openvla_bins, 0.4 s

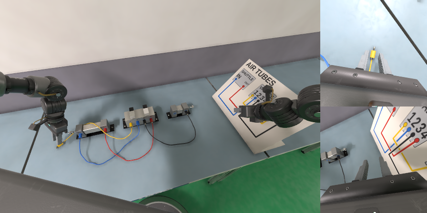R 379 16 633, -4 -1 100, 100 -4 4, 32. L -515 169 674, -26 86 44, -81 -44 38, 28. Base. Head 12 50. Camera 669, 0 -65 -76

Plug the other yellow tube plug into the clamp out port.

128 128 128 128 128 128 75 128 140 142 127 128 128 52 128 128 128 128 128
